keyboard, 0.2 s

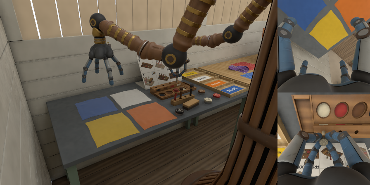R 322 521 1465, 0 100 0, -97 0 25, 22, tips 0 -21 179, 21 0 179, 0 21 179, -21 0 179. L -200 342 954, 0 100 0, 86 0 51, 195, tips 0 110 179, 110 0 179, 0 -110 179, -110 0 179. Base. Camera 640, -1 42 91, 100 1 0

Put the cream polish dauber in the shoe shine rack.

R> z5 thumb 0 -10 4 index 13 0 6 middle -1 13 6 ring -13 -1 6
